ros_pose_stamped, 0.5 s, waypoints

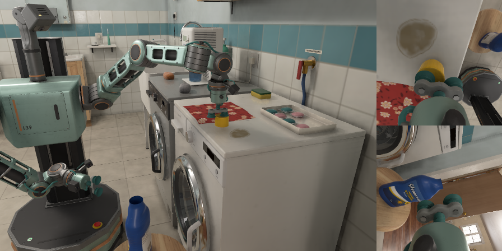R 481 211 678, 67 74 0, -1 0 100, 40. L 517 639 896, 0 1 -100, -8 -100 -1, 0. Camera 1318 277 1212, -89 28 -37, 30 95 0
right_pose: {position: {x: 0.4807, y: 0.2113, z: 0.6783}, orientation: {x: 0.251, y: 0.660, z: 0.661, w: 0.256}}
right_gripper: {position: 0.0400}
left_pose: {position: {x: 0.5173, y: 0.6393, z: 0.8960}, orientation: {x: -0.999, y: 0.038, z: 0.000, w: 0.007}}
left_gripper: {position: 0.0000}

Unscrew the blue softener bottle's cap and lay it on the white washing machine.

right_pose: {position: {x: 0.4804, y: 0.2110, z: 0.6785}, orientation: {x: 0.251, y: 0.659, z: 0.661, w: 0.256}}
left_pose: {position: {x: 0.5164, y: 0.6387, z: 0.8768}, orientation: {x: -0.999, y: 0.038, z: 0.001, w: -0.017}}
